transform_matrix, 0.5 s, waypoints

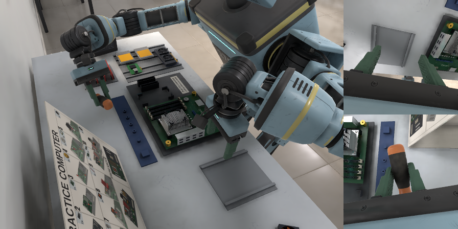R 583 -38 141, -13 58 -81, 97 25 2, 29. L 358 318 191, 0 -11 -99, 1 -99 11, 75. Base. Camera 659 735 732, -29 -69 -66, -92 40 -2
right matrix: -0.207 0.969 -0.132 0.583 0.779 0.245 0.577 -0.038 0.592 0.017 -0.806 0.141; gripper: 0.029
left matrix: 1.000 0.008 0.001 0.358 0.009 -0.993 -0.114 0.318 0.000 0.114 -0.994 0.191; gripper: 0.075
base: 0.000 0.000 0.000

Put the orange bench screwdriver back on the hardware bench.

right matrix: -0.265 0.954 -0.139 0.621 0.836 0.299 0.460 -0.051 0.481 0.005 -0.877 0.118; gripper: 0.001
left matrix: 1.000 0.009 -0.002 0.331 0.009 -1.000 -0.004 0.384 -0.002 0.004 -1.000 0.167; gripper: 0.079
